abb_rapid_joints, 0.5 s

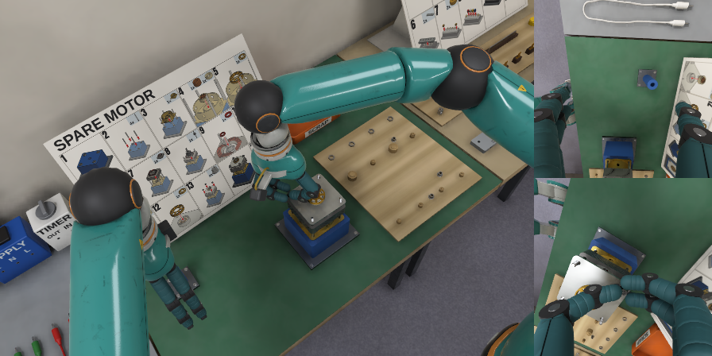R joints 132 36 -80 66 107 -102 41, 561 -19 129, -9 -6 -99, 94 31 -10, 0, tips 0 -10 129, 12 6 129, -12 10 131. L joints 132 64 -82 74 -73 101 25, 596 225 172, 0 0 -100, 97 -25 0, 126, tips 0 76 146, 12 -74 147, -12 -74 147. Torso joints 356. Base. Camera 277 262 778, 44 -36 -82, -75 -65 -11
T_ROB_R: MoveAbsJ [131.8,36.2,-79.6,65.8,107.1,-101.5,41.1], vmax, fine, tool0;
T_ROB_R: g_MoveTo 0.3;
T_ROB_R: Set_thumb [0.0,-9.8,129.2];
T_ROB_R: Set_index [11.5,5.7,128.9];
T_ROB_R: Set_middle [-11.5,9.6,130.6];
T_ROB_L: MoveAbsJ [131.7,63.9,-81.8,73.5,-73.3,100.9,25.2], vmax, fine, tool0;
T_ROB_L: g_MoveTo 126.1;
T_ROB_L: Set_thumb [0.0,75.7,145.8];
T_ROB_L: Set_index [11.5,-74.1,146.6];
T_ROB_L: Set_middle [-11.5,-73.9,146.6];
Set_torso [356.4];
Set_base [0.0,0.0,0.0];

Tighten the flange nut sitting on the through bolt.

T_ROB_R: MoveAbsJ [134.3,36.2,-84.7,64.5,110.6,-98.9,88.2], vmax, fine, tool0;
T_ROB_R: g_MoveTo 0.0;
T_ROB_R: Set_thumb [0.0,-4.9,126.3];
T_ROB_R: Set_index [11.5,4.1,128.7];
T_ROB_R: Set_middle [-11.5,3.8,127.7];
T_ROB_L: MoveAbsJ [131.6,63.9,-81.8,73.6,-73.3,100.9,25.3], vmax, fine, tool0;
T_ROB_L: g_MoveTo 125.8;
T_ROB_L: Set_thumb [0.0,75.6,145.9];
T_ROB_L: Set_index [11.5,-74.0,146.7];
T_ROB_L: Set_middle [-11.5,-73.8,146.7];
